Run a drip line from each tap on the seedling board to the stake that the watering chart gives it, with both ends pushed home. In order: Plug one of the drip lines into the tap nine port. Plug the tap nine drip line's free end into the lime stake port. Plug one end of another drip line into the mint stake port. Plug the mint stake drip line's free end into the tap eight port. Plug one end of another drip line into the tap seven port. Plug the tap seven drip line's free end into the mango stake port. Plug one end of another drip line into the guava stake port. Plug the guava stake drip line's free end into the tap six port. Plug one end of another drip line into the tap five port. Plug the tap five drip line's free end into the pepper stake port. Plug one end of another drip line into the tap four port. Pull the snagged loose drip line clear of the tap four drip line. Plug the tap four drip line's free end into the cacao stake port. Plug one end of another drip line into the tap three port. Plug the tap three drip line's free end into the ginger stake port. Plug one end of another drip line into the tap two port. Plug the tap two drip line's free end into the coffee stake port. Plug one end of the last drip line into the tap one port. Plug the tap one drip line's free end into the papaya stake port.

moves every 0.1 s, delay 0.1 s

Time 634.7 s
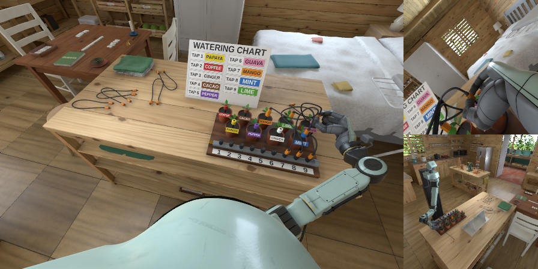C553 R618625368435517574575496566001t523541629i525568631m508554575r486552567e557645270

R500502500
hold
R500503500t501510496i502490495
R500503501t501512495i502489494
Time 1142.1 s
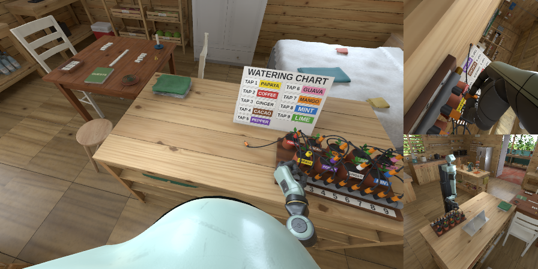C553 R595654324578517560439501579001t522541629i524567631m508554576r486552567e494667241

R500502500
hold
R500502500
R500502501
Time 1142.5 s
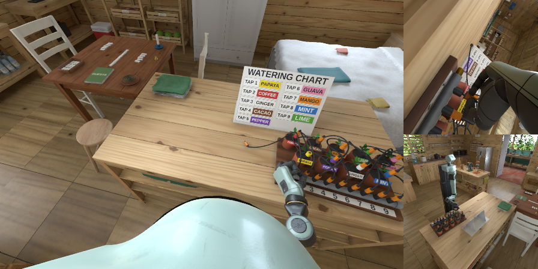C553 R595654324578517560439501579001t522541629i524567631m508554576r486552567e494667240

R500502501
R500502500t501505498i501494496
R500503500t502506498i502493496r500500501
R500500500t502508497i502492495
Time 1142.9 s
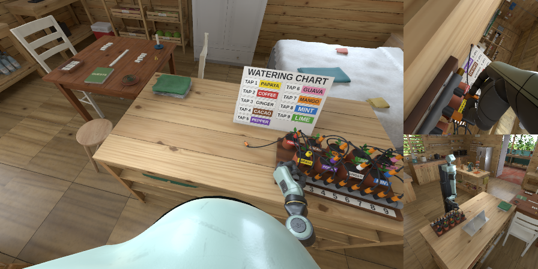C553 R595655325578517560439501579001t522541629i524567631m508554576r486552567e493667240

hold
hold
hold
hold
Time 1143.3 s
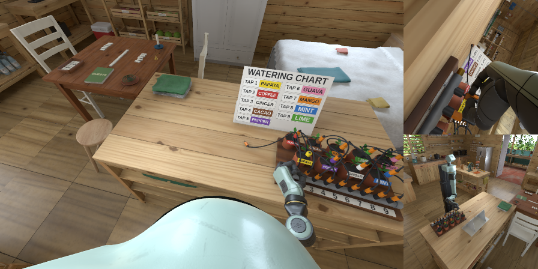C553 R595655324578518560439501579001t523541629i525567631m508554576r486552568e493667240

hold
Rt501506498i500494497r500500499
R500502500
R500503500
R500504500t501506497i501494496
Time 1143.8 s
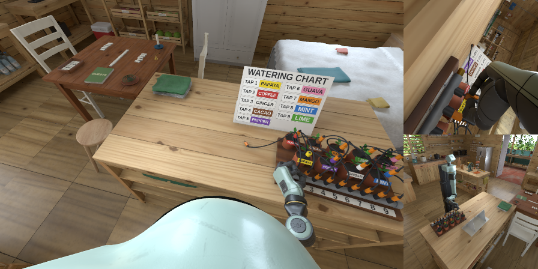C553 R595655325578517560439501579001t522541629i524567631m508554576r486552567e493667240

R500504500t502508496i502492495
Rt503509496i502491495r500500501
R500503500t503510495i502490494
R500504500t503511495i502489494
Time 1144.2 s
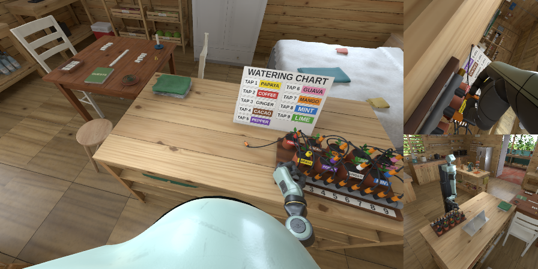C553 R595655324578517560439501579001t522541629i525567631m508554576r486552567e493667240

Rt503513494i502488493
hold
R500503500
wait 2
Rt504518490i504483489
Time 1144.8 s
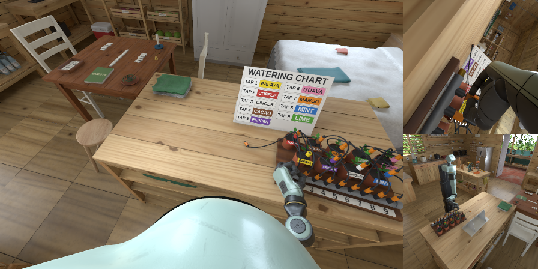C553 R595656324578517560439501579000t521541629i524567631m508554576r486552568e493667240

Rt504519489i504482488
R500504500t504521489i504481488
hold
R499505500t505520489
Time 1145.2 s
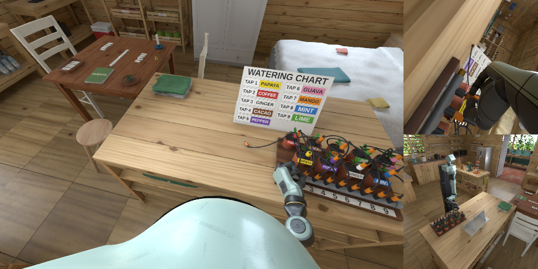C553 R595656324578517560439501579000t521541629i525567631m508554576r486552568e493667240

R499506500
R500506500t505520489
R500507500
R500508500
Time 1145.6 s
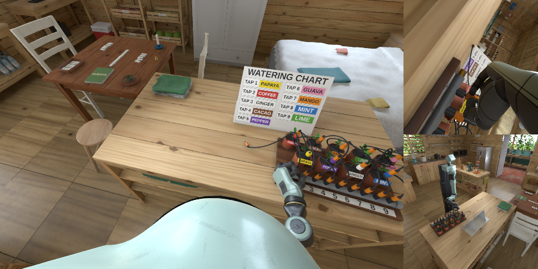C553 R595656324578517560439501579000t521542629i525567631m508554576r486552568e493667240

hold
R500506500
R500507500
R500507501
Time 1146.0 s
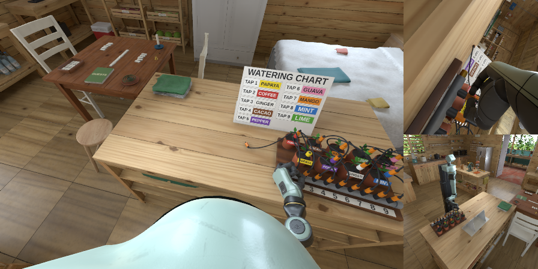C553 R595657324578517560439501579000t521542629i525567632m508554576r486552568e493667240

R500508501
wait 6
R500506501t504510495i502489494
R500504501t500501500i500499500
R500503501t500499500i500501500
R501501501
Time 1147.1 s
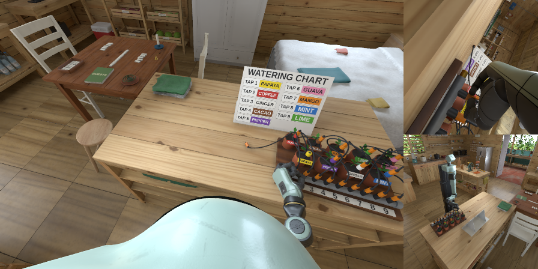C553 R595657324578517560439501579000t520541629i525567632m508554576r486552568e493667240

R501499501t501499500i500501500
Rt501499500i500502500
Rt500495500i499506500m500500501r500500501
R500499500t501490501i499510499m500499506r500498505
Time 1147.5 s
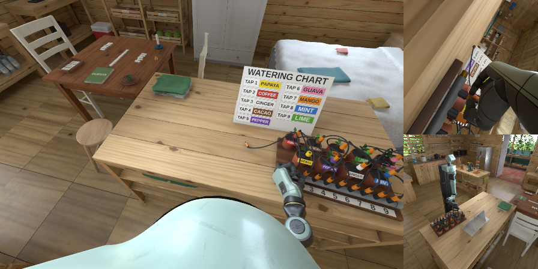C553 R595658324578518560439501579002t521540629i525569632m508554576r486552568e492667240

Rt501492500i499508499m500498509r500497508
R498498499t501497499m500498509r500497508
R496496498t501502500i500501500m500500507r500499506
R495495498m500501505r500500504
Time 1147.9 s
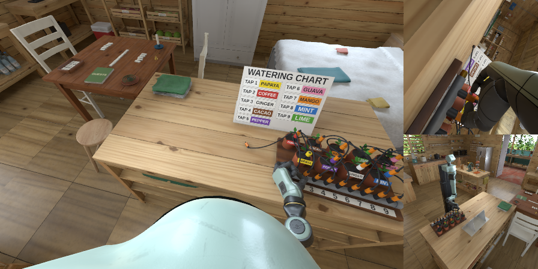C553 R595657324578517560439501579014t522531629i523578631m508552584r487549575e492667240

R493494497t500502500
R491492496
R490491496
R490490496
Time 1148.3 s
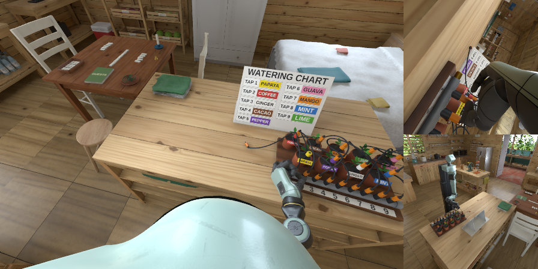C553 R591654323578518560439501579012t522534629i524579631m508553589r487549579e490667239

R491491497
R493493497
R495495498
R497496499
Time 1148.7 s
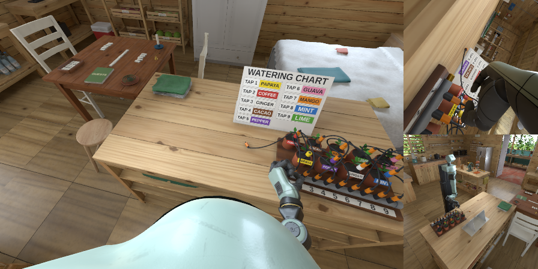C553 R588650321578518560439501579012t522534629i524579631m508553589r487549579e487667238

hold
hold
hold
R497498502500501502500
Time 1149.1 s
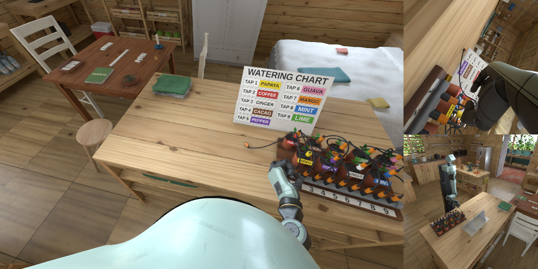C553 R587649321578518560439501579012t522534629i524579631m508553589r487549579e487666238

R494496504499501505500
R490494506497501508500
R486493508497501511500
R482492511497502513500
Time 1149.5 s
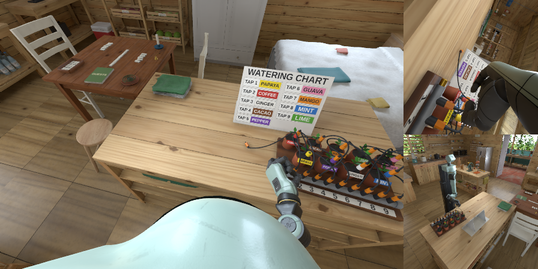C553 R583647323577526558440498580012t522534629i524579631m508553589r487549579e487667238

R480491512496503515500
R482492513497504517500
R484494514497505517500
R485496515498505516500
